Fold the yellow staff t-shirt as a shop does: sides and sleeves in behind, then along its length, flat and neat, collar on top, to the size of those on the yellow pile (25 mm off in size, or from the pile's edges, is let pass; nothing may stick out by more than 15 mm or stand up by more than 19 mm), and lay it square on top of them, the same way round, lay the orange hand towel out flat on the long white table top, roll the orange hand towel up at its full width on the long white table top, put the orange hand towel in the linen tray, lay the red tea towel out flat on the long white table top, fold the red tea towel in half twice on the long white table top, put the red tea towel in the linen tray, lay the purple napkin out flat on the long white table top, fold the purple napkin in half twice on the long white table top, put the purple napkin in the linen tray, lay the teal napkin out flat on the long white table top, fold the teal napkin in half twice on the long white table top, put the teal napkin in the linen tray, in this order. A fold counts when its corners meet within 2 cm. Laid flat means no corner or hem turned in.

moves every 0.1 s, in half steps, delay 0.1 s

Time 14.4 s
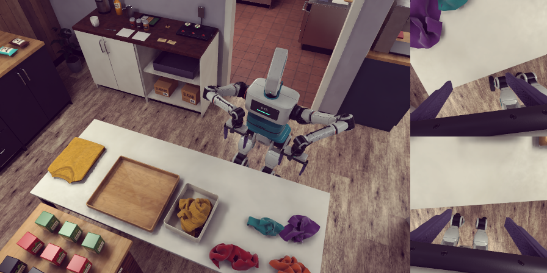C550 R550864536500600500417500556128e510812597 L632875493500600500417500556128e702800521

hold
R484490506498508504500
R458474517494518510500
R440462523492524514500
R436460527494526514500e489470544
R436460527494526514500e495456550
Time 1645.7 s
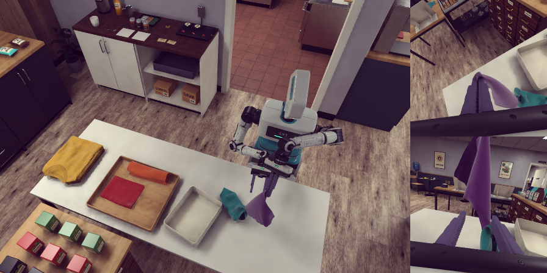C550 R579881451470507405405500530062e559912568 L577814414471576442422517561002e665779479

hold
hold
hold
hold
hold
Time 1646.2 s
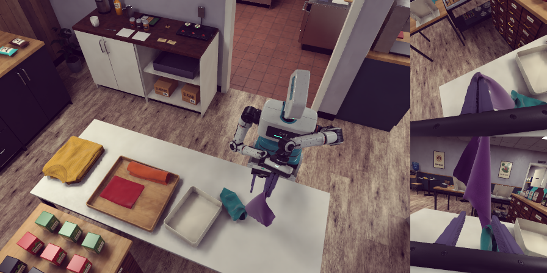C550 R579881451470507405405500530062e559912568 L577814414471576442421515559002e665779479

hold
hold
hold
hold
hold
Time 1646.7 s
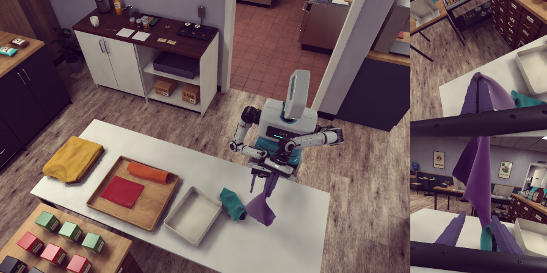C550 R579881451470507405405500530062e559912568 L577814414471576442421515560002e665779479

hold
hold
hold
hold
hold
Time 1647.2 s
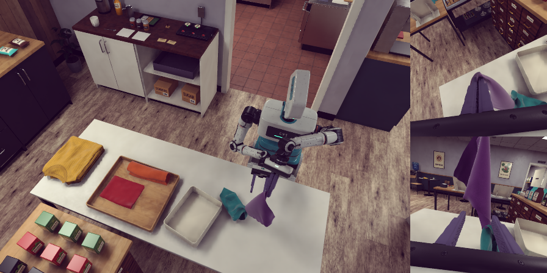C550 R579881451470507405405499530062e559912568 L577814414471576442421515560002e665779479

hold
hold
hold
hold
hold
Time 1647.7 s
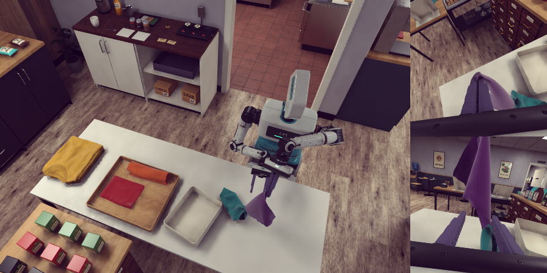C550 R579881451470507405405499530062e559912568 L577814414471576442421515560002e665779479

hold
hold
hold
hold
hold
R516496482500504500500
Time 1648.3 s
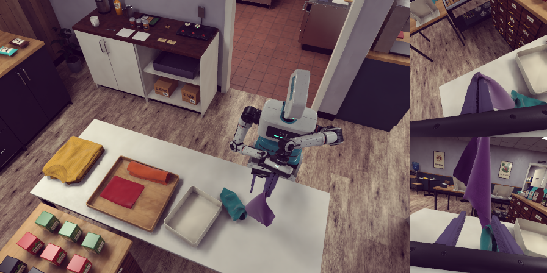C550 R579881451470507405405500530062e559912568 L577814414471576442421515560002e665779479

R531494461498508500500e539500445
R537492455498510500500e543496435
R535494455500510500500e537492433
R535494457500508500500e539488437
R535494457500508500500e535484439
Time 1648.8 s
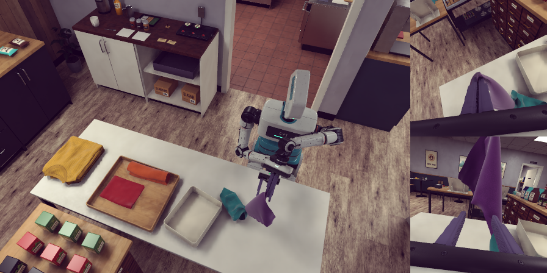C550 R588879440462506408408500538062e570911552 L577814414471576442421516560002e665779479

R535494457500508500500e537482441
R535492455500508500500e533478441
R537492455500508500500e529472440
R537492457500508500500e523466436
R535492457500508500500e529466442
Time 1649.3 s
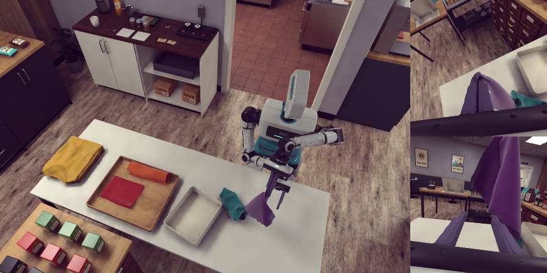C550 R598877428453505412411500547062e579904534 L577814414471576442421516559002e665779479

R531492459500508500500e529466450
R520496476e515478470
hold
R500502500
hold
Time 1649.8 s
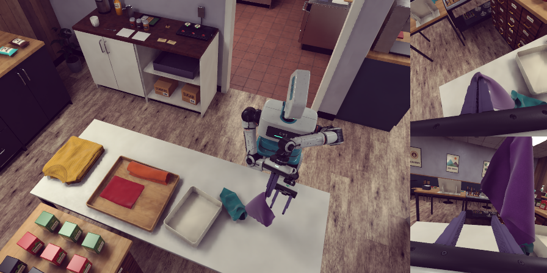C550 R602876422450505413413500550062e583899527 L577814414471576442421515560002e665779479

hold
hold
hold
hold
R496480494500502492503e498488482
R494462490498502486500e493474466
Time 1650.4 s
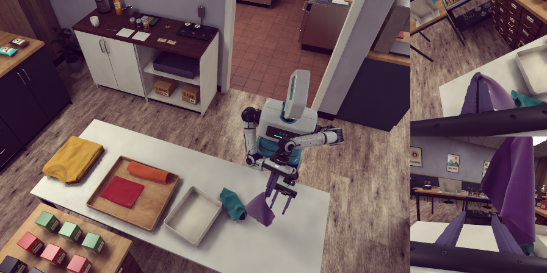C550 R602876422450506413413500550062e582898526 L577814414471576442421515560002e665779479

R498468492498502490500e479470462
R500490498500500496500e469472465 L500500500500498500500
R500500500500500500496e463474467
R500498500500500500494e465470467
R496484496500500494500e475466466
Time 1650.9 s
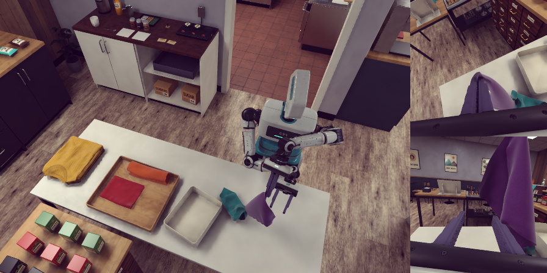C550 R601870421450507414414506551065e575890516 L577814414472576442421516559002e665779479

R494464492500502486504e494468472
R496468492500502488500e500472476
R500486496e490476480
Re482476480
R498488498500500496500
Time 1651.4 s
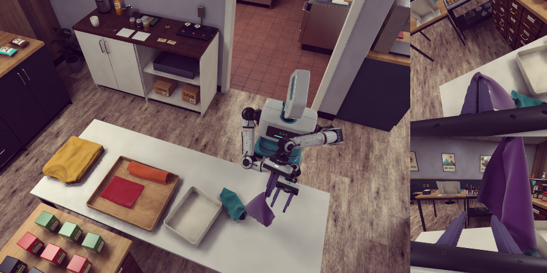C550 R601865419449510414415512552059e571883510 L577814414472576442421516559002e665779479

R494468492500502488503
R494454488500504482500
R494450486500504480495e508464478
R490464482500502486492e494464478
R484486474498500494500e490480488
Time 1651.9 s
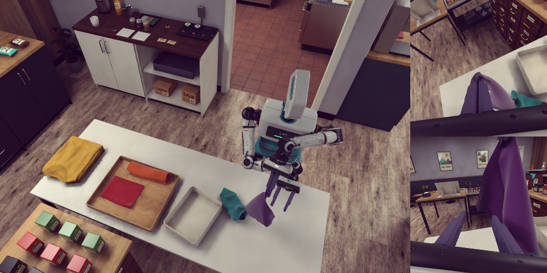C550 R599855416449517415419524553062e573875505 L577814414472576442421516559002e665779479

R479504468
R479506464
R486504472500500500500
R494502488
hold
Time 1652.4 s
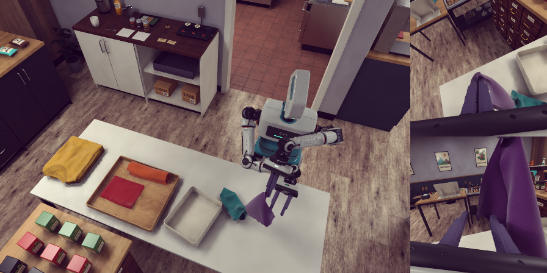C550 R594855409449517416419525554054e571874504 L577814414472576442421516559002e665779479

R500500502500500500503
hold
hold
hold
R500500500500500500495
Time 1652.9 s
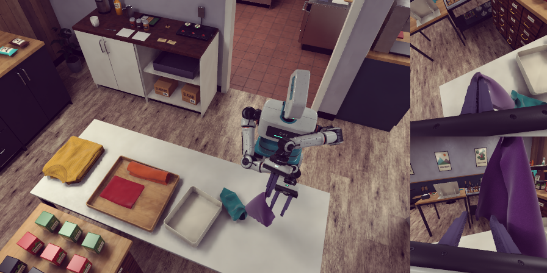C550 R594855409449517416419525554057e571874504 L577814414472576442421516559002e665779479

hold
hold
R494506488500500500495
R488510478500500500495
R484510474
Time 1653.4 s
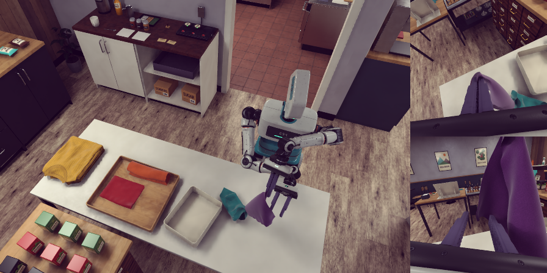C550 R593856406449517416419525554047e571874504 L577814414472576442421516559002e665779479

R484510474500500500497
R486510474
R488510476
R492506486
hold
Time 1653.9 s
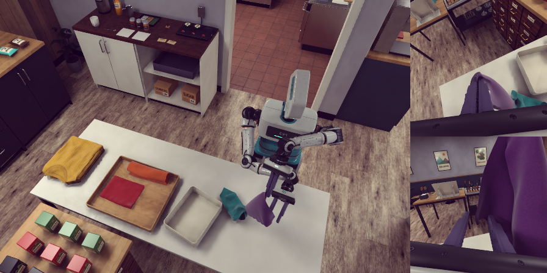C550 R589859400449517416420525554044e570873504 L577814414472576442421516559002e665779479

hold
R502500500500498500489
hold
hold
hold
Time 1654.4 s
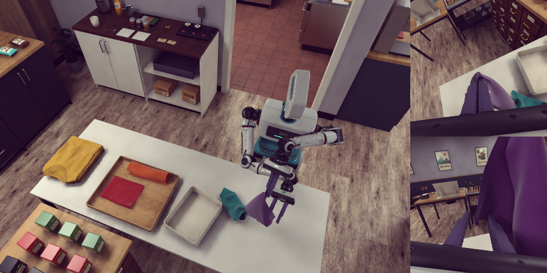C550 R589859400450517415419525553033e570874504 L577814414472576442421516559002e665779479

R500500500500500500490
hold
R500500500500500500489
hold
R500500500500500500489
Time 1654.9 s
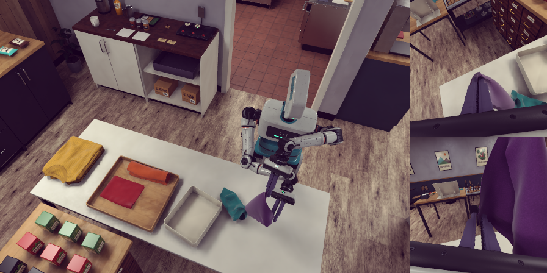C550 R589859400450517415419525553011e570874504 L577814414472576442421516559002e665779479

hold
hold
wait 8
R506500522506498508500e486502502 L500500492
R511500544510494516500 L498500484
R513498550512492518500 L496500482
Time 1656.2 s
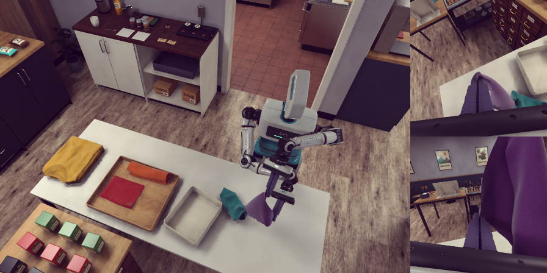C550 R591859403451517415417520552002e567874505 L577814413472576442421515559002e664780478

R513500550514492520500 L496500484
R511500550514492520500 L498500482
R511500550512492518500 L498500482
R513500550512492518500e484498502 L496500482
R511500548514492520500 L498502482
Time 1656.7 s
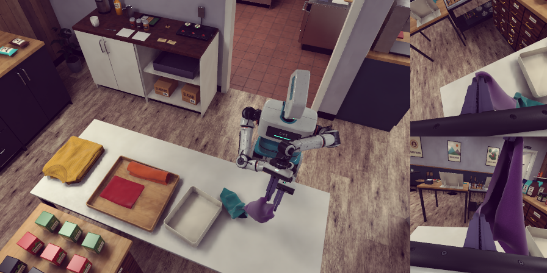C550 R594859417455519413411499546002e562876506 L576814408472577442421515559002e661783477

R491498542516490524500 L506502484500498504500
R473498536516488528500 L514498484500494506500
R467498535516488528500 L516496484502492506500
R467498535518488528500 L518498482502492506500e510498500
R467498535520486530500 L518498480500494506500e512496500
